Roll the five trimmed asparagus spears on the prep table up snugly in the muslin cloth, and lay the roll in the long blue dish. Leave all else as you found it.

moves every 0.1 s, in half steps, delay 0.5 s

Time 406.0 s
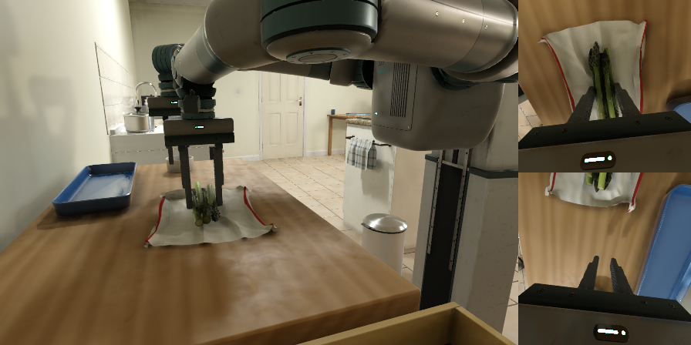C514 R444545457500600500404500471028e488465530 L470555399501600500402501478048e513479327

L508492481500474500500
L509496475500468500500
L510496471500466500500e516494479
L512496465500464500500
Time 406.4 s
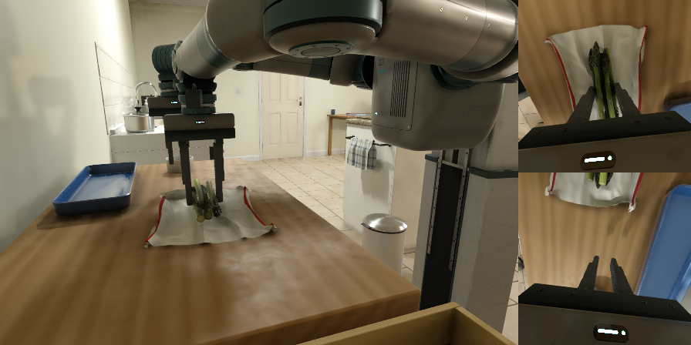C514 R444545457500600500404500471028e488465530 L471552398500600500403500475048e514477325

L514494461500464500500
L514494457500464500500
L515496452500466500500
L514498450500466500500
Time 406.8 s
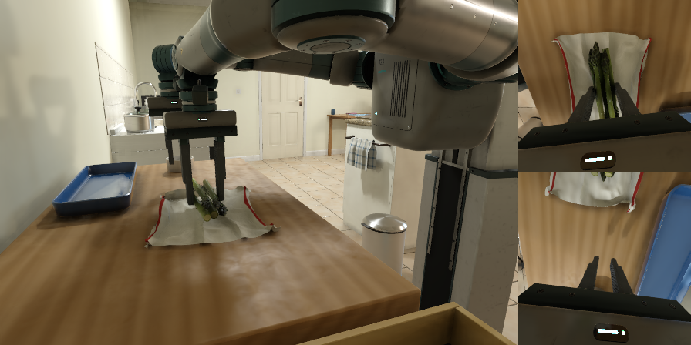C514 R444545457500600500404500471028e488465530 L472551395500600500407500463048e516477323

L516496448500464500500
L516496451500464500500
L518496452500464500500
L517496453498464499500
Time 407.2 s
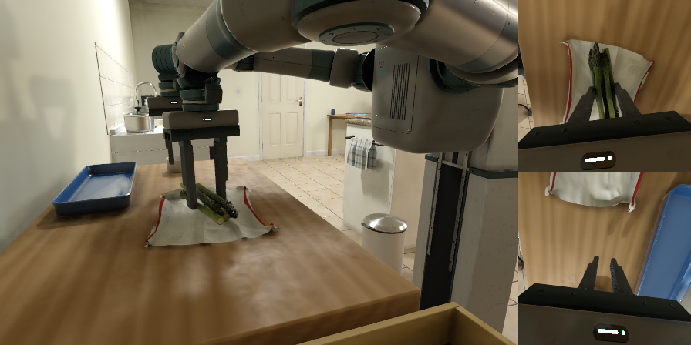C514 R444545457500600500404500471028e488466530 L474551389500600500417500445048e520476318

L515496452498462499500
L516496451498460499500
L517498449500460500500e536494468
L518498447499460502500e534498470
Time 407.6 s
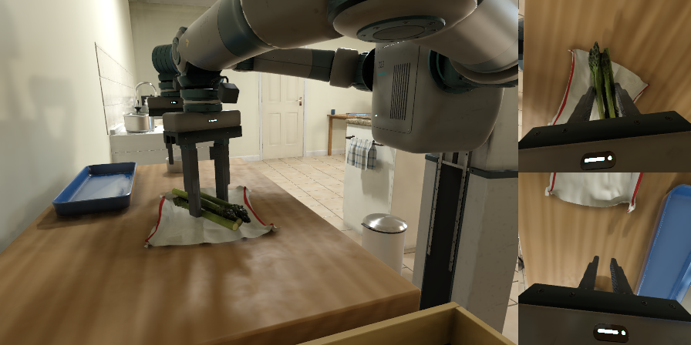C514 R444545457500600500404500471028e488466530 L476551380500600500430500429048e526476311

L518498447499460502500e537496469
L517500449500460500500e536504471
L514500450500460500500
L514498454500460500500
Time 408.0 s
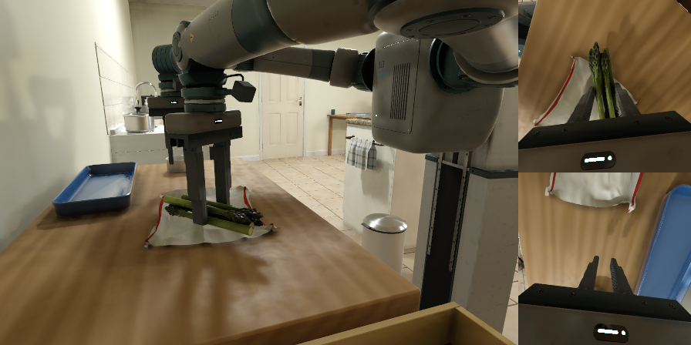C514 R444545457500600500404500471028e488466530 L478551372501600500448500415048e532477306

L514498457500460500500
L514498464498460499500
L513498466498462499500
L512500472500468500500
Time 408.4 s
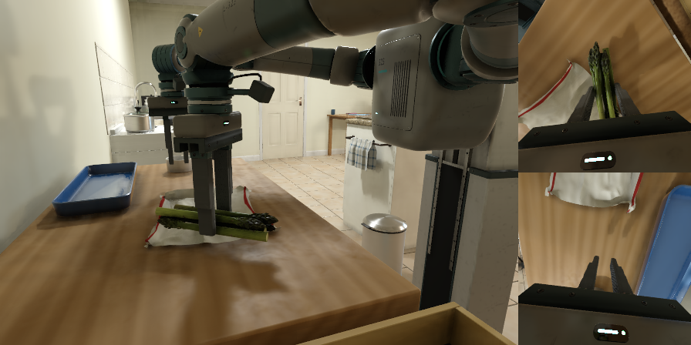C514 R444545457500600500404500471028e488465530 L481551362500600500469500405048e539476300

L509500475500476500500
L510502478500484500500
L507504478499486502500
L508506481499488502500
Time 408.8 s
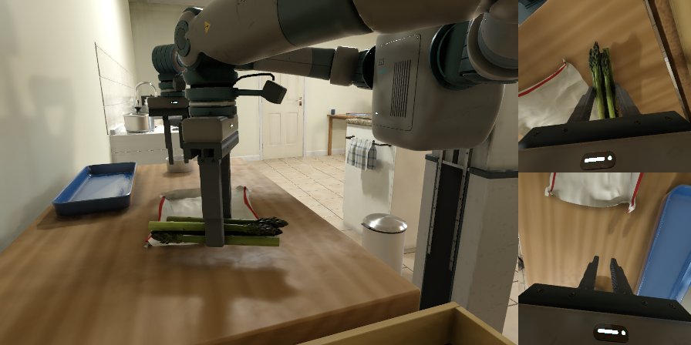C514 R444545457500600500404500471028e488465530 L483551355500600500493500400048e545477296

L506506484500486500500
L505506489500486500500
L504508493500488500500
L504508498
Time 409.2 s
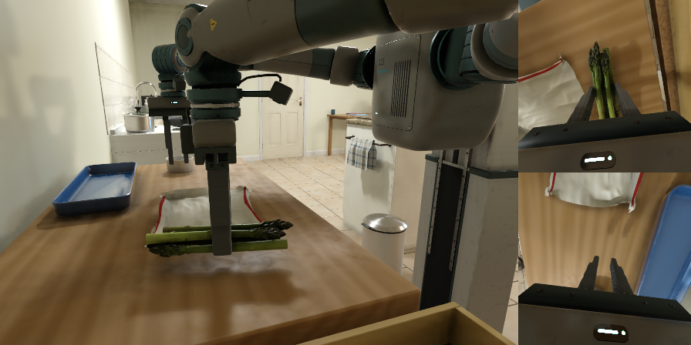C514 R444545457500600500404500471028e488465530 L485552350501600500509500400048e548478293

L504508501498496499500
L503506502
L502506501
L502506501
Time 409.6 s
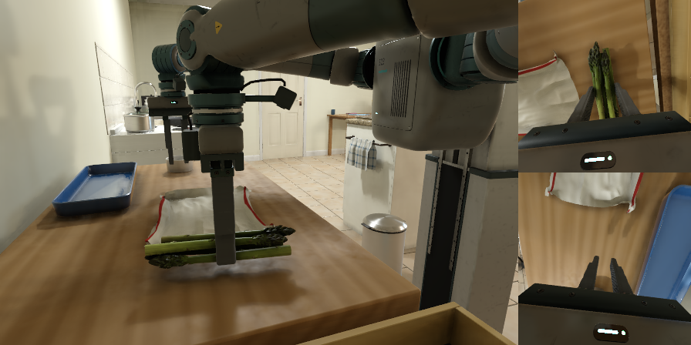C514 R444545457500600500404500471028e488465530 L486553347500600500516500401048e551479292

L503506499
L502506501
L502506501
hold
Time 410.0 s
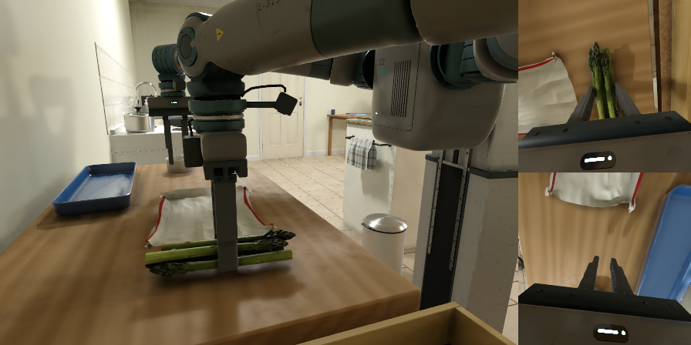C514 R444545457500600500404500471028e488465530 L486555346501600500520500402048e551479292

hold
L503498502
L503498502
hold
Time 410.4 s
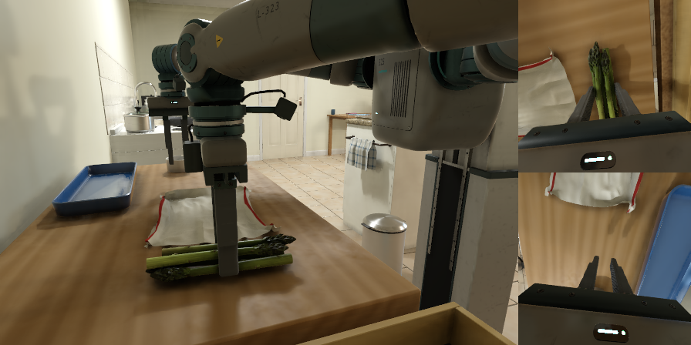C514 R444545457500600500404500471028e488465530 L486557346501600500520499402048e551480292

hold
hold
hold
hold
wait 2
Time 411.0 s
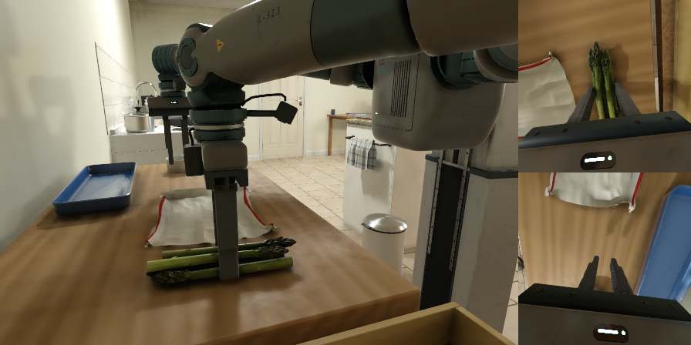C514 R444545457500600500404500471028e488465530 L486558346501600500520499402048e551480292

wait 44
L501498503
hold
L502500501
L503500502
L503500502
L503500502
hold
hold
hold
hold
hold
hold
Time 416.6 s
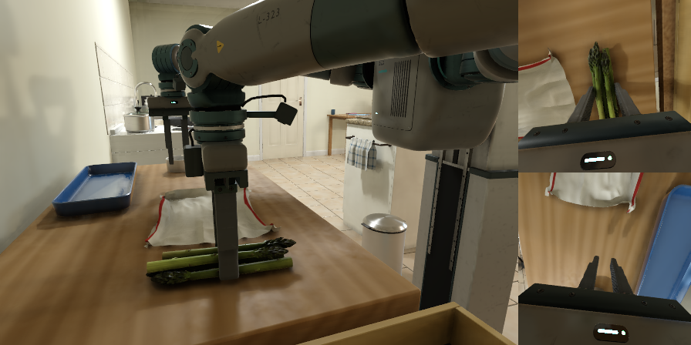C514 R444545457500600500404500471028e488465530 L486558346501600500520499402048e551481292

hold
L503500502500500500504
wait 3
L502496501500500500506
hold
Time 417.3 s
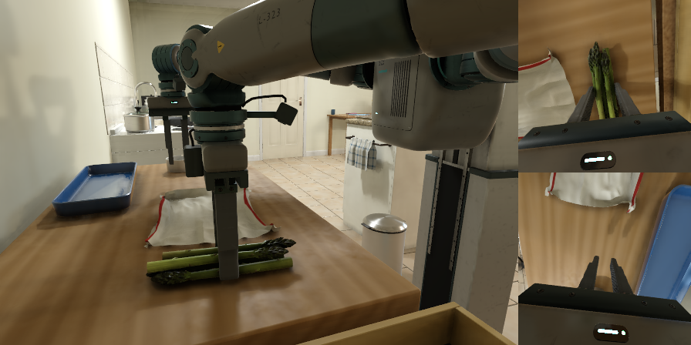C514 R444545457500600500404500471028e488465530 L486558346500600500520500402048e551481292

L502498501500500500505
L501498503e496492502
Le492494504
hold
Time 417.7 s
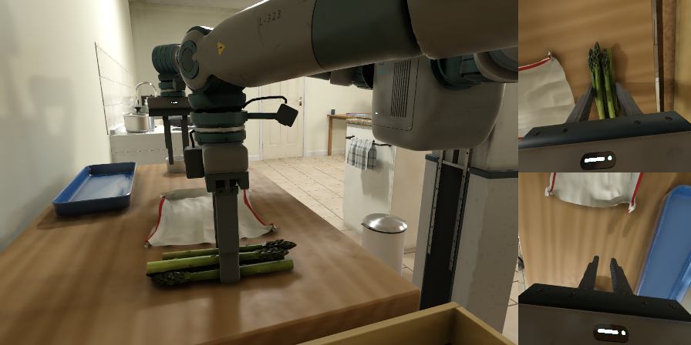C514 R444545457500600500404500471028e488465530 L486558346501600500520500402059e551481292

hold
hold
hold
R513498499 L502484501
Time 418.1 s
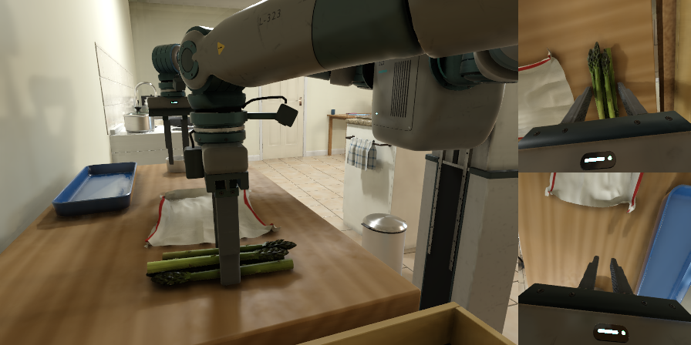C514 R444545457500600500404500471028e488465530 L486558346501600500520500402063e551480292

R525498495 L502468501
R537498491 L504452501
R547498491 L503444502500500500497
R551498488 L498450506500506500500
R552498487 L489460512500512500497
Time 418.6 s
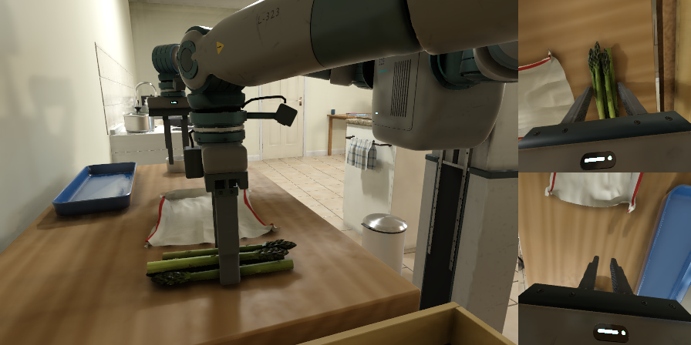C514 R444545457500600500404500471028e488465530 L486558346501600500520500402063e551480292

R550498486 L484468521500520500500
R550498483 L481470526500526500497
R548498482 L477476528499530502500
R547498481 L477484528499532502497
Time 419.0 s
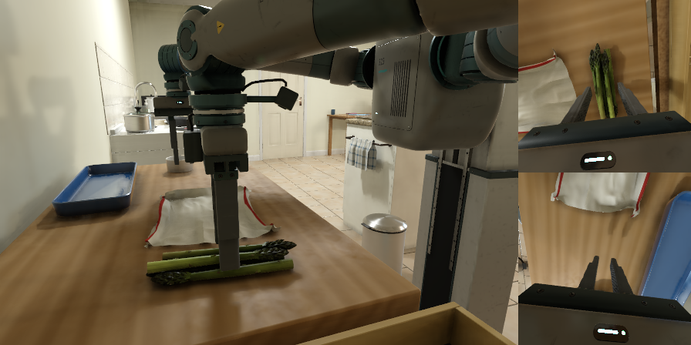C514 R449545456500600500404500471028e488464531 L486552346501600500520500402061e552478292

R546498478 L476490529500532500500
R544498477 L476494529500532500500e464490524
R543498476 L474496528500530500500e463492526
R541500474 L473496530500530500497
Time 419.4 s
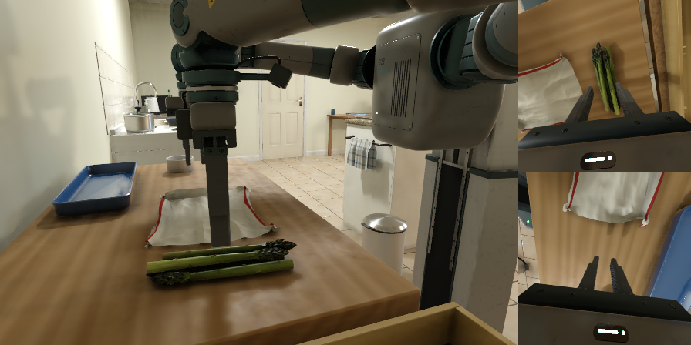C514 R457545453500600500404500471028e488463532 L484546348501600500510500401055e549475293

R539500473 L473496530500530500500
R538500472 L473496530500532500497
R537498469500502500500 L473496530499532502500
R537498467 L473496530499532502497
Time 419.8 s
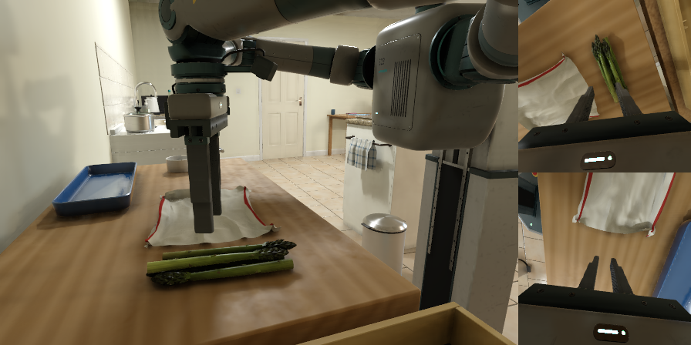C514 R465545449500600500404500471028e488463530 L479544353500600500492500400052e543474297

R538498465500504500500e494494465 L473496530499530502500
R536500464e494496465 L473496530500530500500
R536500464498504499500e496494463 L473496530500530500500
R534500463e496498463 L473496530500532500497
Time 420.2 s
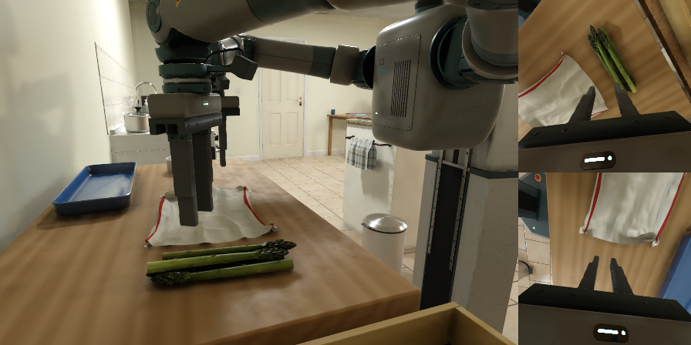C514 R471545445500600500404500471028e487462527 L475544357501600500474500403046e538473301

R533500462498504499500e495500461 L473496533500532500500
R533500462500504500500e494504458 L474496531502530501497
R532500459e494506458 L475496534501530503500
R531502458500504500500e496504456 L476498532499530502500
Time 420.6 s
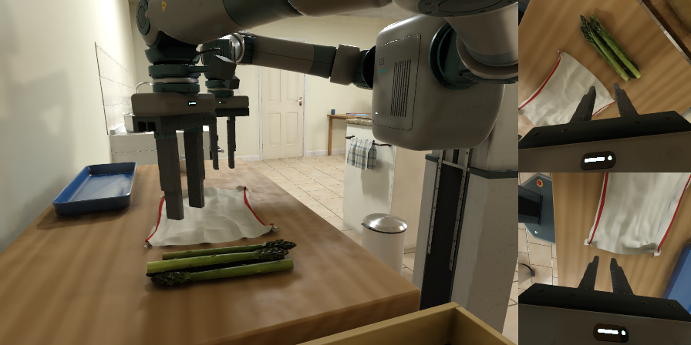C514 R477545439500600500404500473028e487461522 L470544362501600500456500410043e532473305

R527502456 L477498535499532502500
R524502456 L476498537500532500497
R520502456500502500500 L474498538500532500500
R518502455 L474498543500530500500
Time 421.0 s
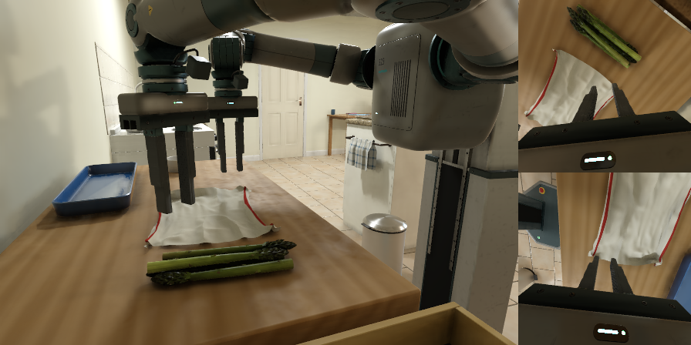C514 R483545432500600500403500475028e486460515 L465543367501600500441500420037e527473310

R516504451 L474500545500530500500
R518506447 L474502550500530500497
R518506445 L476504551499532502500
R518508445 L474506550501532503497e466504547
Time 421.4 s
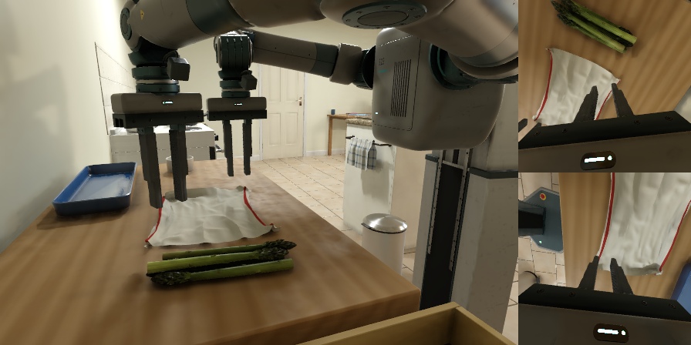C514 R487546424500600500403500476028e486460507 L460543372500600500427500432034e523473315

R519510450 L476510547501532503500e472504542
R517512456 L479512542502530501500
R514514468 L484516535500530500500
R509514479 L488516528500530500500
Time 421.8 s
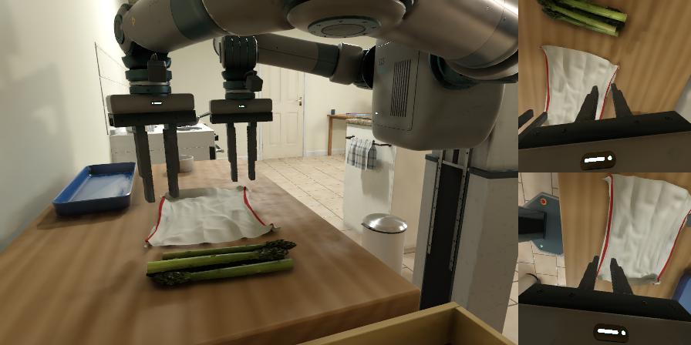C514 R490547416501600500403501477028e486461498 L455544379501600500416501446031e517474321

R506512492 L494518520500524500500
R504512498 L498518511499516502503
R504510501 L501520506
L503518502499504502497
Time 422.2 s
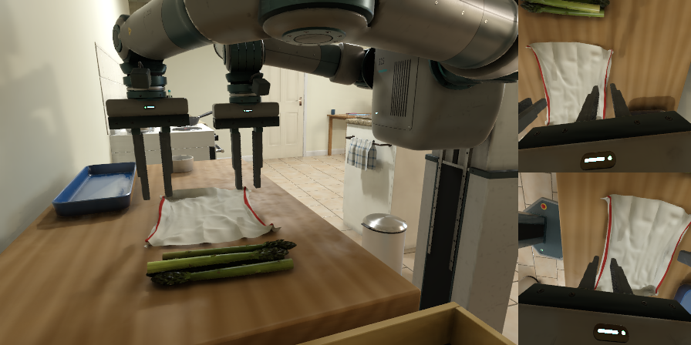C514 R493549407501600501403501477028e486463489 L451546387500600500407500463028e512475328

R503504502 L503512502
hold
hold
hold
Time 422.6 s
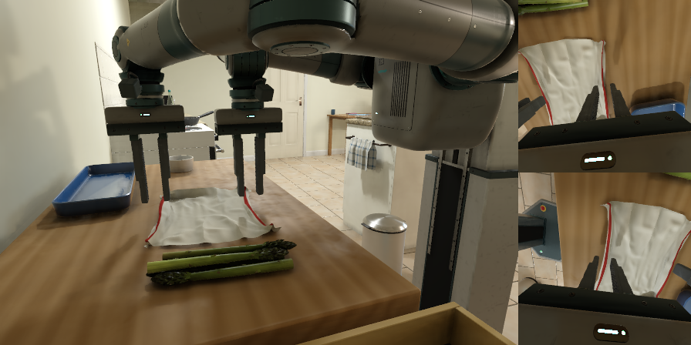C514 R494551404500600500403500477028e487464486 L449549390501600500403501477030e510477332

hold
L503498502500500500503
hold
L502498501500500500497
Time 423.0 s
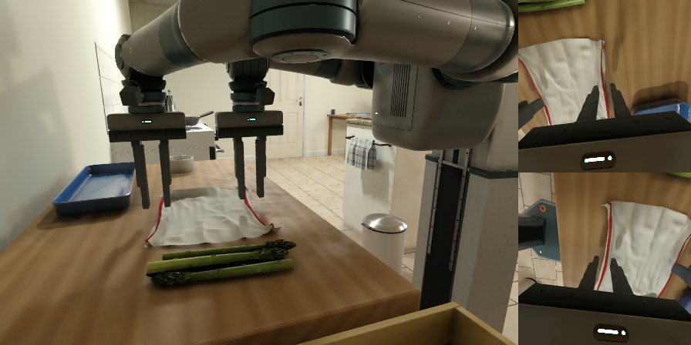C514 R494552404500600500403500477028e487465486 L449552390500600499402500478027e510478332

hold
hold
hold
R502500501 L503502502
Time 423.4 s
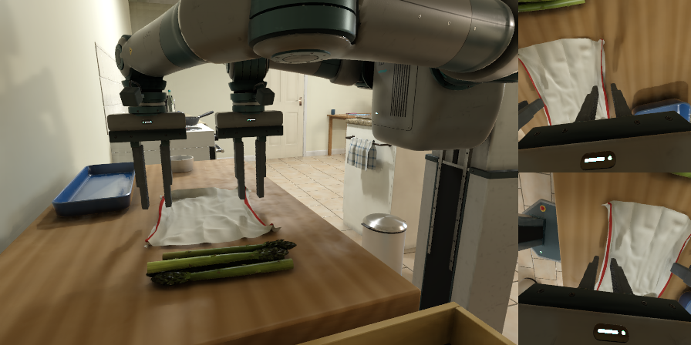C514 R494552404500600500403500477028e486465486 L449552390500600499402500478030e510478332

R502504501500500500503 L505506503500500500497
R499510502 L505512503
R499514502500500500493 L505516503
R498518503 L505518503
R501518503 L505518503
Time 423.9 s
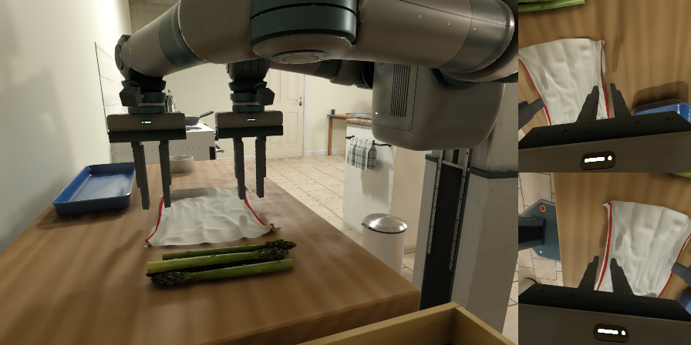C514 R494552404500600500403500477028e486465486 L449552390500600499402500478027e510478331

R501518503 L505518503
R502516501 L505516503500500500503
R502512501 L503512502
R501508503 L503510502500500500496
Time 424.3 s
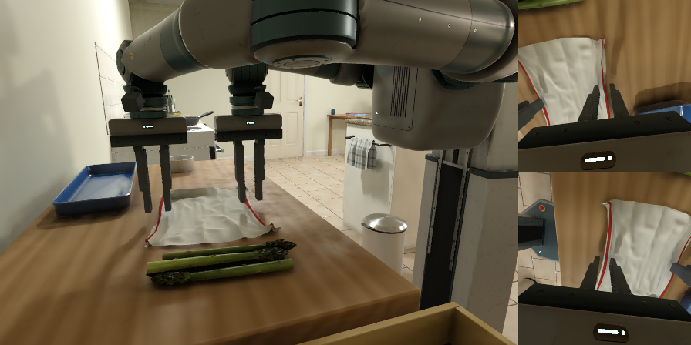C514 R494554404501600500403501477024e486466486 L450554391500600500402500478024e510479331

R501504503
hold
hold
R502498501499500502493 L503498502500500500494
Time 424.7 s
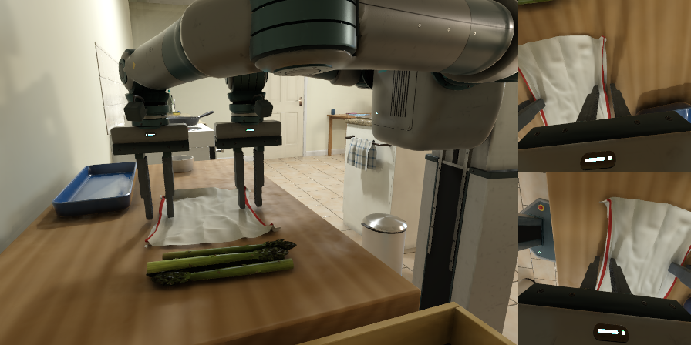C514 R493558404501600500403501477024e486468486 L450557391500600500402500478027e510481331

hold
hold
hold
R502498504500500500494 L502498501500500500494
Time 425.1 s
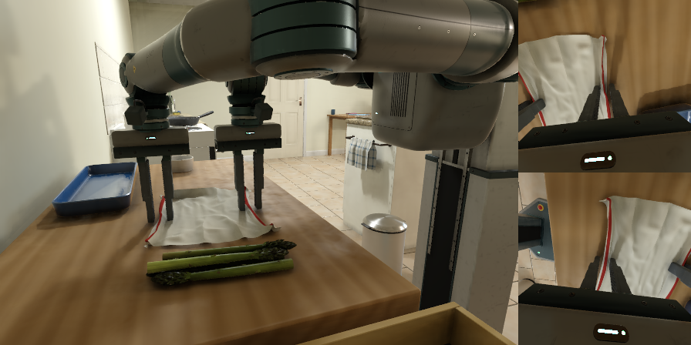C514 R493559404501600500403501477024e486469486 L450559391500600500402500478023e510482331

hold
hold
R502498501
hold
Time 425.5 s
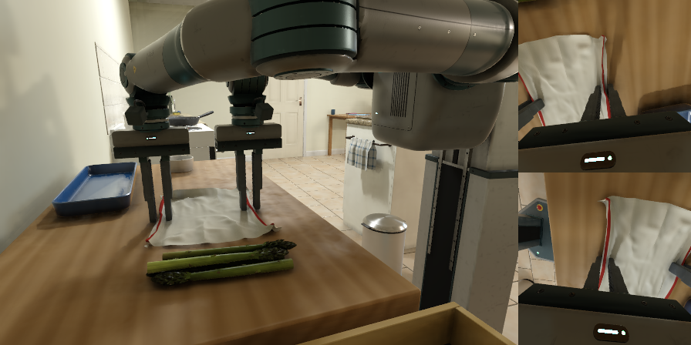C514 R493559404500600500403500477017e486469486 L450559391501600500402500478017e510482331

hold
hold
hold
hold
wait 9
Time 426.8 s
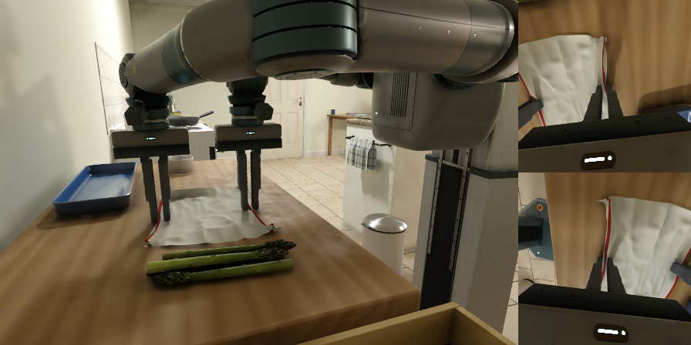C514 R493559404500600500403500477011e486469486 L450559391501600500402501478011e510482331

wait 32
R502498501500500500496 L502496501499500502496
hold
hold
hold
R502498504500500500497 L502498504500500500497
hold
hold
hold
L502498501500500500497
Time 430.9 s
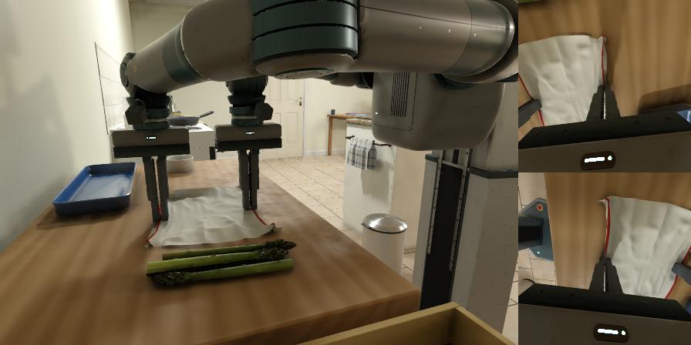C514 R493559404500600500403500477004e486469486 L450559391500600500402500478005e510482331

R502498501
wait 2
R503492502 L502492501
R503488502 L499486502
R505482503 L499480502
R505480503 L497478501
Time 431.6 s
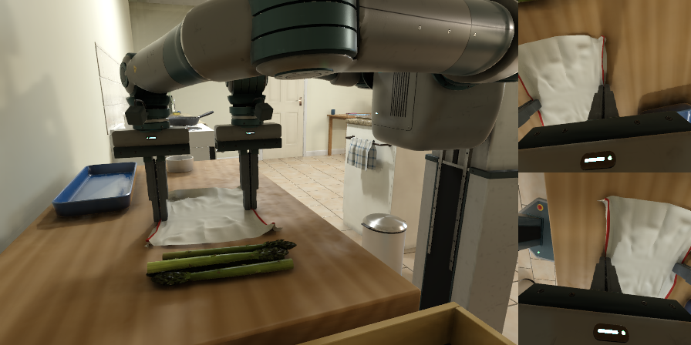C514 R493559404500600500403500477002e486469486 L450559391500600500402500478002e510482331

R505480503 L497478501
R505482503e500500500 L497480501e496488507
R505486503e501492503 L499486502
Re501494503
hold
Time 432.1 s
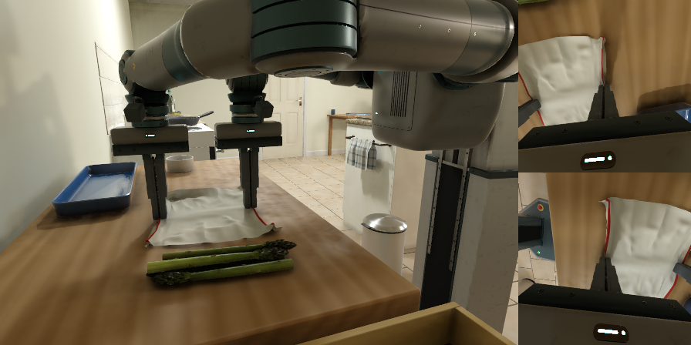C514 R494557404500600500403500477002e486468486 L450557391500600500402500478002e510482331

hold
R502498501
hold
hold
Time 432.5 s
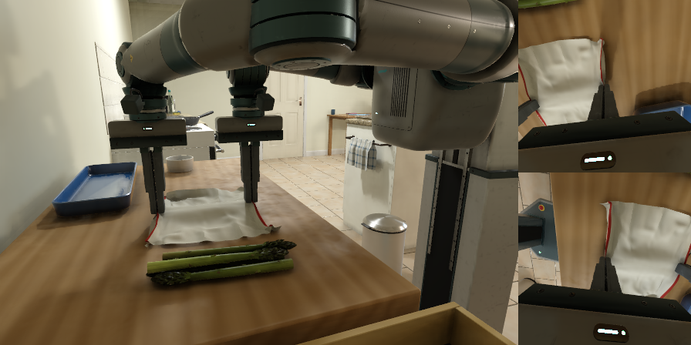C514 R494554404500600500403500477002e486467486 L449554391500600500402500478002e510480332

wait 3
R505498503 L497496501
R509498504 L494496498
R509498504 L494496498
L497498501
hold
hold
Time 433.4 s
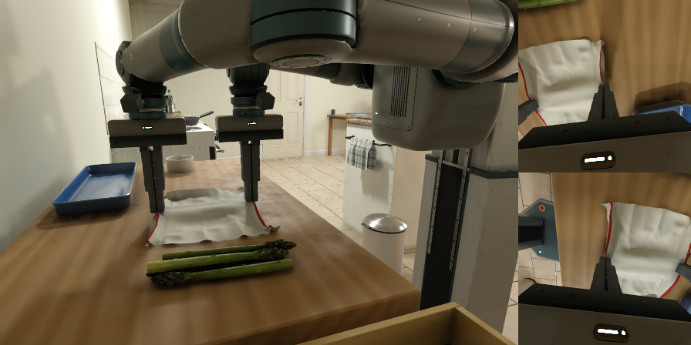C514 R494554404500600500403500477002e486466486 L449554391500600500402500478002e510479332

hold
hold
hold
hold
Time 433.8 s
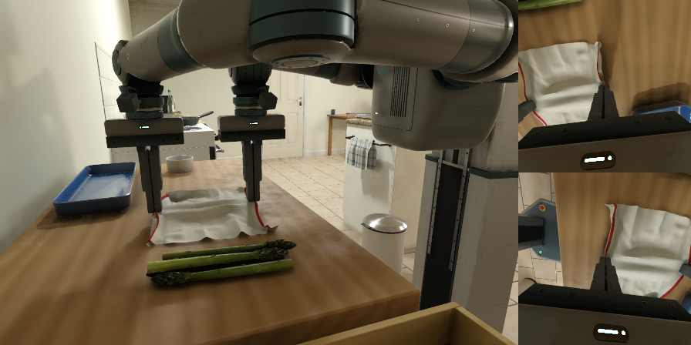C514 R495554405500600500403500477002e486466486 L448554390500600500402500478002e510479332

R507498504 L497498501
R513498506 L493498500
L493498500
hold
hold
R503498502
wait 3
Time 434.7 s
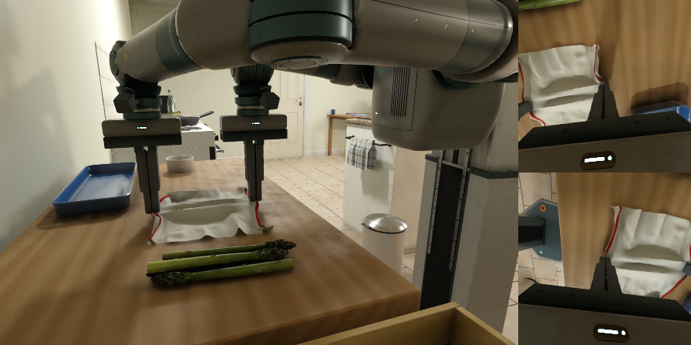C514 R496554405500600500403500477002e486466487 L447554390500600500402500478002e509480333

hold
hold
R508498503 L497498501
R509498504 L494498501
R509498504 L494498501
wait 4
R508498503 L497496501
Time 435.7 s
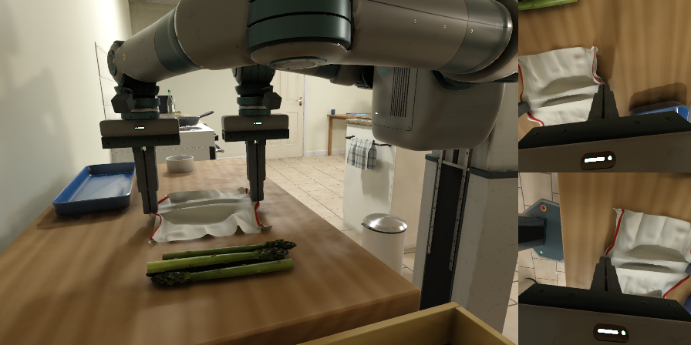C514 R497554405500600500403500477002e486465487 L446554390500600500402500478002e509480333

R509498504 L494496498
R509498504
L497498501
hold
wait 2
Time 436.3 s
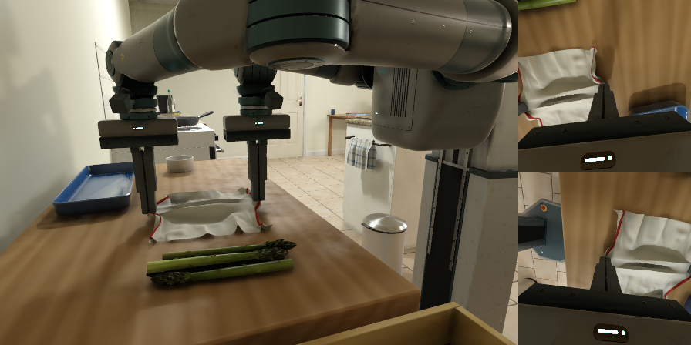C514 R498554405500600500403500477002e486465487 L445554390500600500402500478002e509480333

hold
R508498503 L497498501
R512498503 L494498498
hold
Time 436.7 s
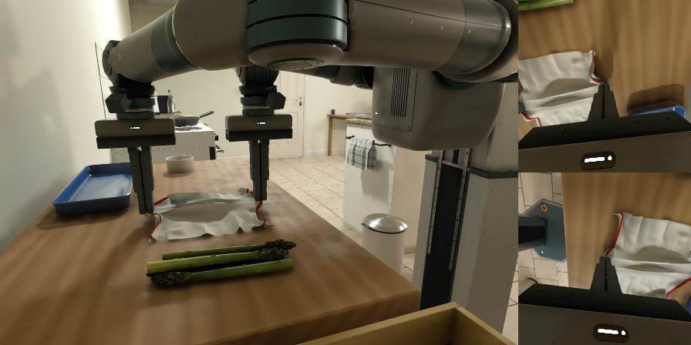C514 R499554406500600500403500477002e486465487 L444554389500600500402500478002e508480334

L497498501
hold
hold
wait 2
R499500502 L505500503
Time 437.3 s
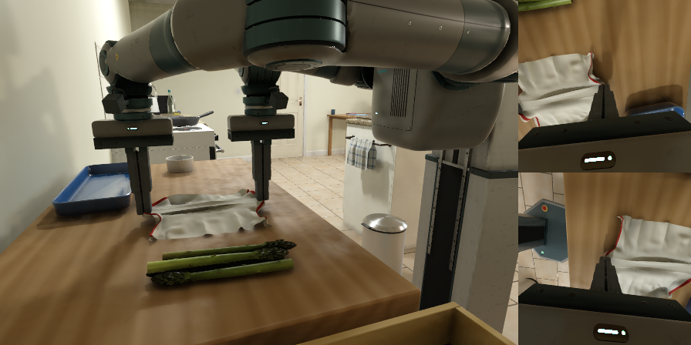C514 R500554406500600500403500477002e486465487 L443554389500600500402500478002e508480334

R496504499 L509502504
R491506499 L516506506
R488510497 L517508507
R487510498 L517510507
R488510497 L517510507
R489506498 L514508504
R493504500 L511504505
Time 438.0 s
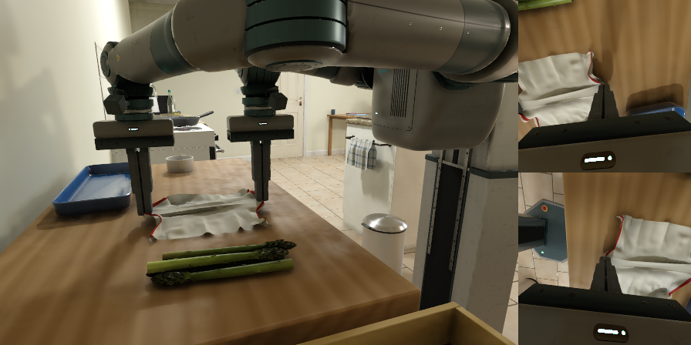C514 R499555406500600500403500477002e486465487 L444555389500600500402500478002e508480334

hold
L505500503
hold
hold
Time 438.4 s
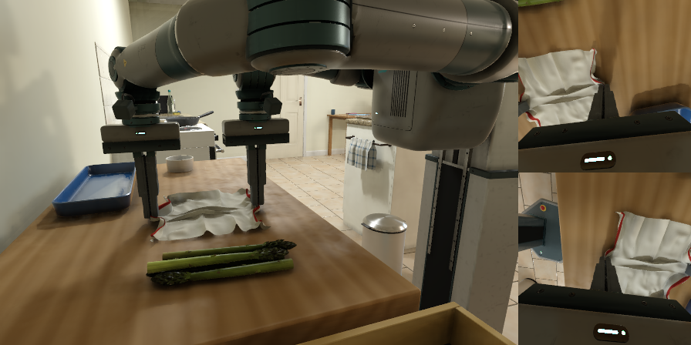C514 R497557405500600500403500477002e486467486 L446556390500600500402500478002e509481333

hold
R502498501498500499514 L502498501500500500514
R502498501498500499508 L502498501500500500508
hold
hold
